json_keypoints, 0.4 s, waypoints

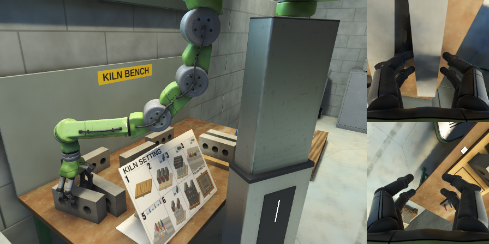R 273 -410 211, 1 0 -100, 31 95 0, 57, tips 19 -36 146, 18 37 146, -18 36 147, -18 -37 146. L 199 622 94, 0 0 -100, -70 71 0, 58, tips 18 37 147, 18 -37 146, -18 -37 147, -18 36 147. Base. Camera -662 583 681, 85 -39 -35, -40 -91 3
{"right": {"points": [272.5, -410.5, 330.6, 261.4, -446.6, 210.4, 285.4, -373.8, 210.8], "thumb": [18.7, -36.1, 146.1], "index": [18.4, 36.5, 146.4], "middle": [-18.4, 36.1, 146.7], "ring": [-18.4, -36.6, 146.3]}, "left": {"points": [199.1, 622.6, 213.7, 172.1, 650.0, 93.5, 226.8, 594.7, 93.8], "thumb": [18.4, 37.1, 146.6], "index": [18.4, -36.7, 146.4], "middle": [-18.4, -36.7, 146.6], "ring": [-18.4, 36.4, 146.6]}, "base": [0.0, 0.0, 0.000]}

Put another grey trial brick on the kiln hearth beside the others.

{"right": {"points": [272.6, -410.4, 330.7, 261.4, -446.5, 210.5, 285.4, -373.7, 210.9], "index": [18.4, 36.8, 146.4], "middle": [-18.4, 36.4, 146.7], "ring": [-18.4, -37.3, 146.3]}, "left": {"points": [199.1, 622.6, 213.8, 176.5, 645.5, 93.7, 222.2, 599.3, 93.9], "thumb": [18.4, 27.4, 146.6], "index": [18.4, -34.8, 146.5], "middle": [-18.4, -34.7, 146.7], "ring": [-18.4, 27.7, 146.6]}}
